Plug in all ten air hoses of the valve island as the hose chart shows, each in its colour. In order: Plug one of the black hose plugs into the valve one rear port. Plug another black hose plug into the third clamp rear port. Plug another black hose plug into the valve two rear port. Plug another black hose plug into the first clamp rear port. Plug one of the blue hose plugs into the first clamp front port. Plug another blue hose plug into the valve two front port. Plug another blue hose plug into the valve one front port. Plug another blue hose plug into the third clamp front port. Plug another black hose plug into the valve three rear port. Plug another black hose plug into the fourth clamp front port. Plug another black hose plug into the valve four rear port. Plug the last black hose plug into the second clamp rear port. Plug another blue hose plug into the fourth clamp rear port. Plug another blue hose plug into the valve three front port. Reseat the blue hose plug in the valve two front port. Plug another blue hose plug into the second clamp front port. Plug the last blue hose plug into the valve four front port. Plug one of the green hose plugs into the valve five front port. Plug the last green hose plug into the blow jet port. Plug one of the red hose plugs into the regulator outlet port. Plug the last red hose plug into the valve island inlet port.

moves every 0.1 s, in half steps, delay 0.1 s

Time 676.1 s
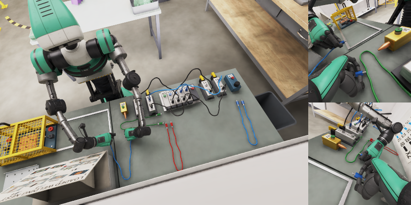C562 R400733314494597525597500524002t518534606i518558608m507544563r490543556l478541551e323692352 L435746326497596527599500513002t517466605i519442606m506457569r491460561l479460556e442687391

Lm500500497r500500497l500500498
Rt500514493i504483488 Lm500500497l500500498
Lm500500497r500499497l500499498
hold
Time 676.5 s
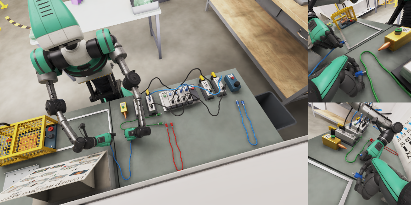C562 R400733314494597525597500524002t518534606i518558608m507544563r490543556l478541551e323692352 L435746326497596526599500513002t518466606i519442607m507457565r491459558l479460553e442687391

Lm500499498r499499498l500499498
hold
hold
Lm500499499r500498499l500499499
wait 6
L500498500t501495497i500505498
Lt501496498i500504499
